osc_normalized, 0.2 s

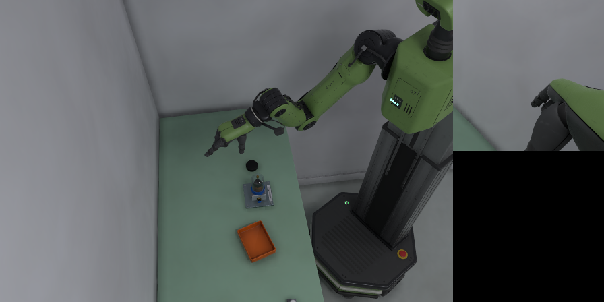R 575 -273 417, 33 -12 -93, 89 -29 35, 72, tips 15 -12 123, 15 106 124, 6 44 75, -10 40 66. Camera 966 388 1478, -30 -50 -81, -80 60 -7

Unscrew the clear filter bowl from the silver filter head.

[-0.141, 0.003, -0.266, -0.004, 0.011, 0.009, -0.49, 0.000, 0.000, 0.000, 0.000, 0.000, 0.000, 0.000, 0.000, 0.000, 0.000, 0.000, 0.000]
